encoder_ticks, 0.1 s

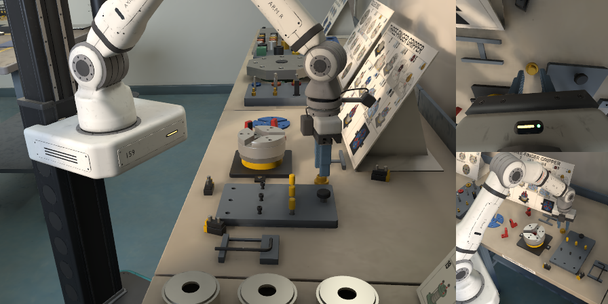R joints -8 40 98 0 42 -29, 617 82 41, 0 0 -100, 60 -80 0, 33. Torso joints 524. Base. Camera 981 -771 468, -53 75 -39, 83 56 -5
1953,2508,3159,2050,2527,1720,33,524,0,0,2048

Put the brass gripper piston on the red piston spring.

1954,2514,3160,2050,2520,1720,33,524,0,0,2048
